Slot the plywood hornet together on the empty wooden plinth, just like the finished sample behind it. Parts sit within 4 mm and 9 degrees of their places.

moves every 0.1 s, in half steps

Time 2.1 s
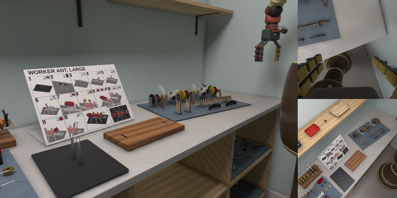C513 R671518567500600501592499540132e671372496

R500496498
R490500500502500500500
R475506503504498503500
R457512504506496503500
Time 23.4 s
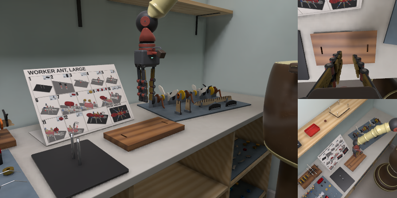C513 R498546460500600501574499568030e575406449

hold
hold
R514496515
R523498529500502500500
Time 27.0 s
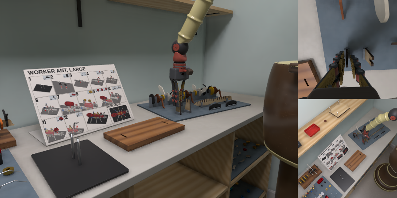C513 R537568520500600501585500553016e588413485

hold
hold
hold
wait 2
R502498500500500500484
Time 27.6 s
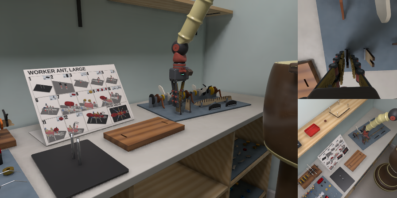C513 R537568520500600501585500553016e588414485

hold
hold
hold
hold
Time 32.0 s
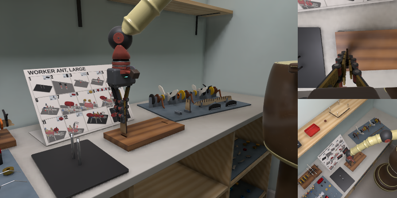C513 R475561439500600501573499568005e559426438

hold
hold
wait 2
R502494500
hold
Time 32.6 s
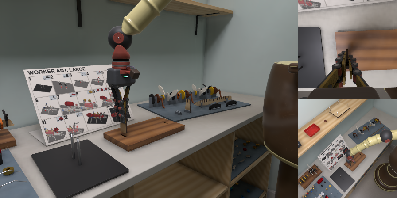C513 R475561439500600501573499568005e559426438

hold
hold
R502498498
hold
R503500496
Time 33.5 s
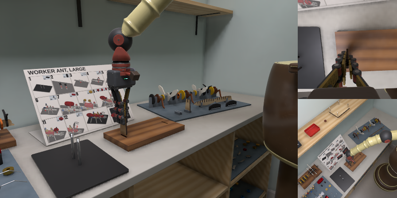C513 R475563438500600501573499568005e558427438

R502502498
hold
R504496499
hold
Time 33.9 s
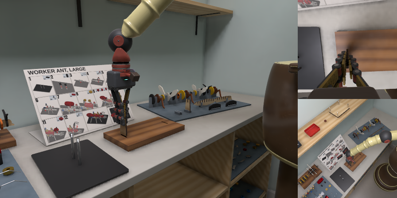C513 R475563438500600501573499568005e558427438

hold
hold
R502498498
hold
R502500498
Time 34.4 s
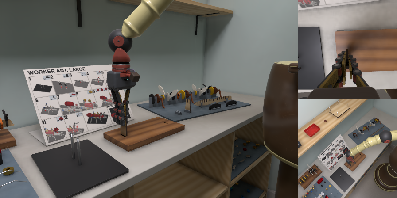C513 R475564438500600501573499568005e558428438

R502500498
R504500499
R504500499
R504500499
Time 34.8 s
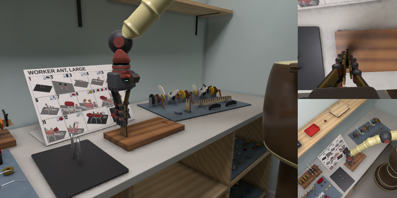C513 R475564438500600501573499568005e558428438

R504500499
R502500498
R504502499
R504504499
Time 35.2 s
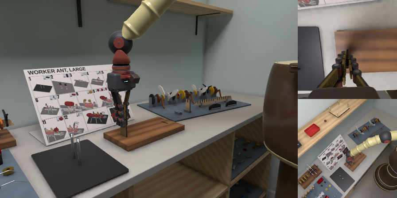C513 R475565438500600501573499568005e558428438

hold
R505504497
R503500496
R505500497
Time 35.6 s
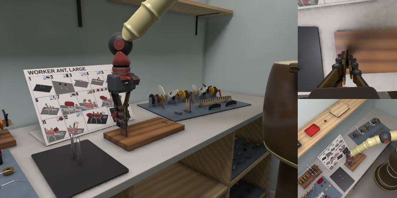C513 R475566438500600502573499568005e558429438

R505502497
R505502497498500500500
R505502497
R505502497
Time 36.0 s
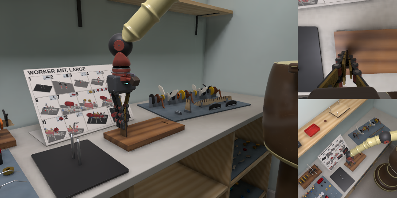C513 R475567438500600501573499568005e557430438

R503504496
hold
R503502496
R503502496
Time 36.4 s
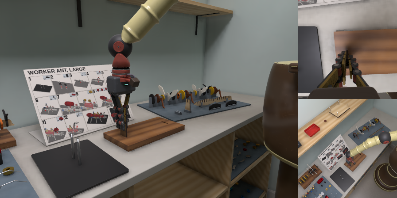C513 R475568438500600501573499568005e557431438

R503502496
R502502498
R502502498
R502502498
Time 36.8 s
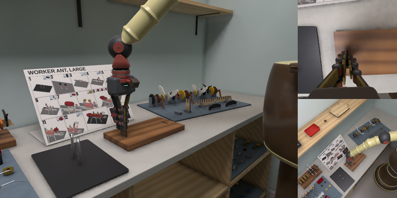C513 R475569438500600501573499568005e557431438

R502504498
R502506498
R502496498
hold
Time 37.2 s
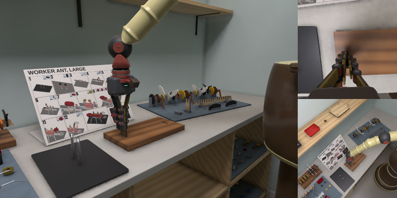C513 R475569438500600501573499568005e556432438

hold
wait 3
R504496501500500500514
R504496501500500500510
hold
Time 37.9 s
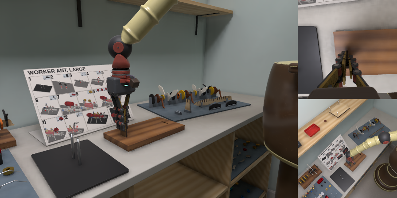C513 R475569438500600501573499568006e557431438

hold
R502496498
hold
hold
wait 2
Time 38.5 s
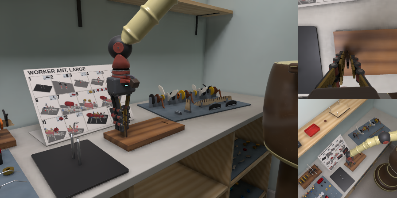C513 R475569438500600501573499568016e557431438

R502478498500500500504
R504458499500500500503
R506436499
R513428505500500500504
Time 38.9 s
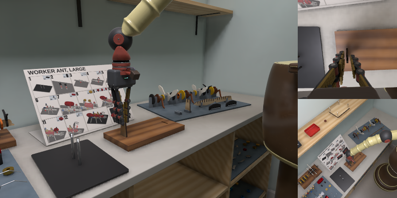C513 R476560438500600501573499568018e559426438

R524430525
R540444546500502500500
R555468563500504500500
R564486569500504500500
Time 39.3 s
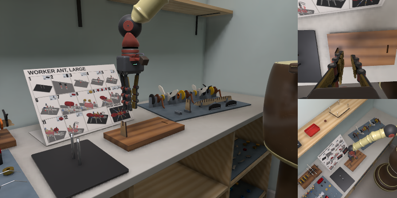C513 R484551449499600501574500567020e565415443

R568496572500504498500
R566498573500506498500
R566496573
R570496574502504498505
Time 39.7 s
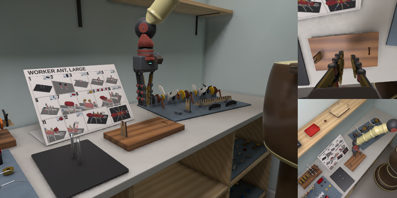C513 R497551464499600500576500564020e572409451

R568498574502504500500
R566500573500504500500
R562500573500504498500
R562498573502504498500
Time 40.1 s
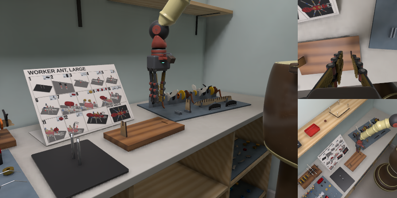C513 R511552480499600500578500562025e579405459

R564496573502504498497
R566496571502504498500
R566496571500506500500
R564496571
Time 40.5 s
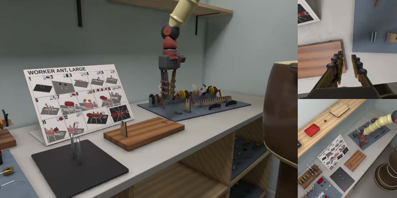C513 R524552495499600500581501559022e585402467

R562496571502504500500
R558498570502504498500
R560498570502504498500
R564498573502504498500
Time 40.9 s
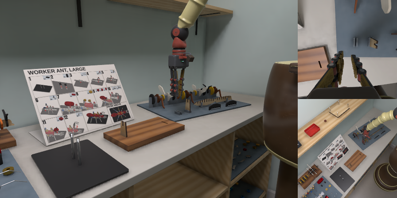C513 R536552510499600501582500557022e591400475

R570498572500504500500
R574500571500504500504
R567500567502504498500
R550502558502504498500
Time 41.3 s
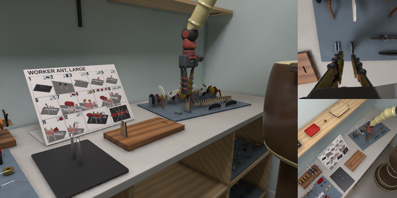C513 R549552525499600501584500555022e598399483

R527514540
R512528523
R502528509
R498518502
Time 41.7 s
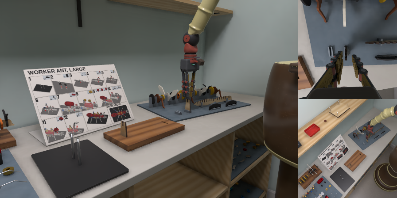C513 R551558529500600501584500554026e598403488

hold
hold
R502494498502502500503
hold
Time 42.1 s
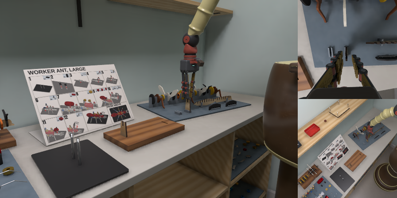C513 R551558529500600502584499554026e598404488

R502498500500500500500
hold
R502496500500500502503
R502496498500500502495
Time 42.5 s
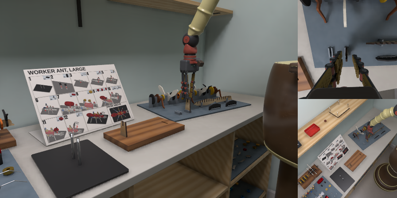C513 R551559529500600501584500554029e598404488

R504496499500500500500
hold
R502496498500500500505
hold
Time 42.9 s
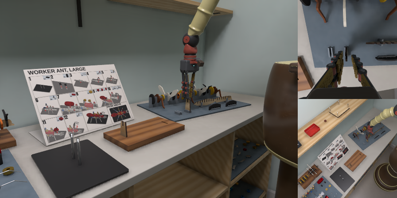C513 R551559529500600501584500554024e598404488

R500500498500500500492
R499506496
R499514494
R499520494
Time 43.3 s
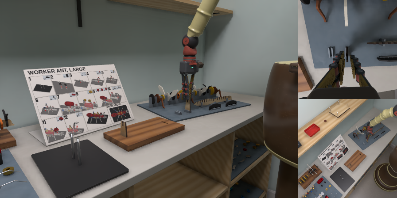C513 R551560529500600501584499554016e597405488

R499524496
R498526498
R500522498
R503518496
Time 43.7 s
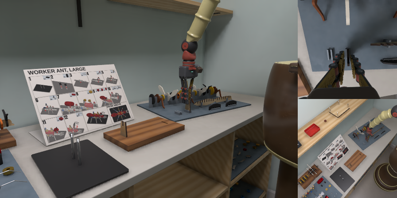C513 R550567528500600501584499554016e594409490

R503510496
R505508497
R504504499
hold
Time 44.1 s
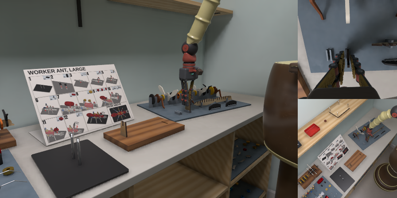C513 R550569528500600501584499554016e594411490

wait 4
R503496496
hold
hold
hold
R502498498500500500484
Re502510498
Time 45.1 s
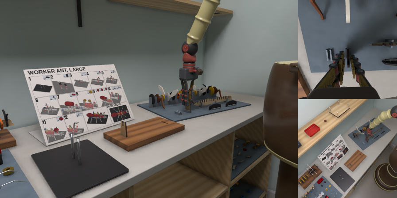C513 R550569528500600501584499554016e594411490

hold
hold
hold
hold
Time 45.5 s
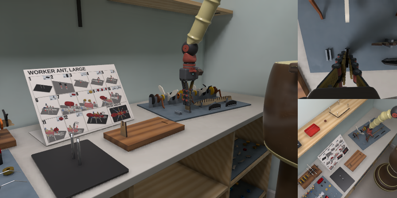C513 R551569528500600501584499554006e594411490

hold
hold
hold
hold
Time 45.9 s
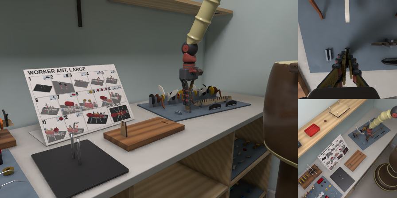C513 R551569528501600501584499554005e594412490

hold
hold
R500476498
R499458496
R490440488
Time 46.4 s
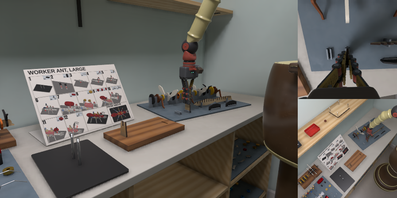C513 R550565528500600501584499554005e595409489

R482440474500498502500
R468456453500496502500
R457480435498494500500
R449496423498492500500
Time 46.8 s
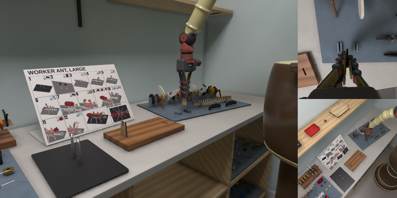C513 R544557519500600501583500556005e594403482

R445498423500492500500
R450496421500492502500
R454492422500492502500
R454492422498492502500
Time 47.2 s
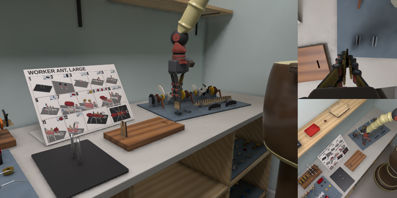C513 R533557503500600502579499561005e588403473

R452492422498492502500
R452494422498492502500
R454494422500492502500
R459496427500492502500
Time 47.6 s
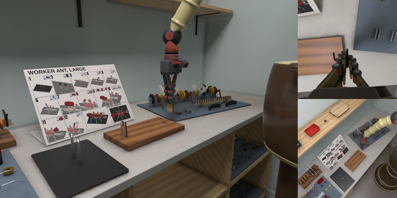C513 R524556489500600501576499565005e583404464

R463498436498494502500
R474510452498496502500
R485520469
R497522483
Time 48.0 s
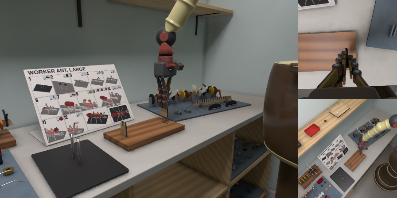C513 R516559476499600501574500568005e579406459

R500514492
R503506496
hold
hold
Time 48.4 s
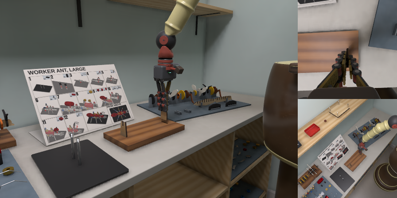C513 R516561475499600501574501568005e578408459

R504498501500498500500
R504500499
R504502499
R503502496
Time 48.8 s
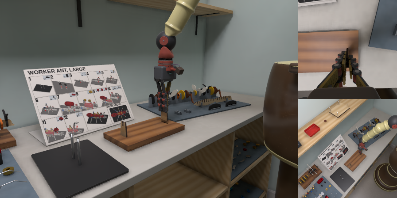C513 R516562475499600501573500568005e578408459

R503504496
R503502496
R505502497
R504500499
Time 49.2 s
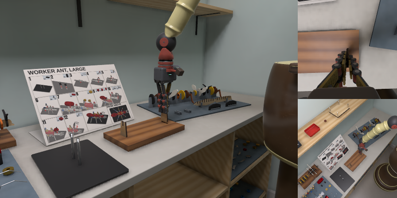C513 R516563475499600501573500568005e577409459

R504500499
hold
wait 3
R504498499
R504500499
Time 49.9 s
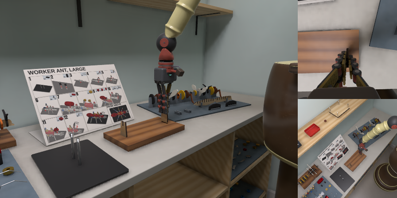C513 R516564475499600501573500568005e577409459

R502502498
R500502500
R502502500
hold
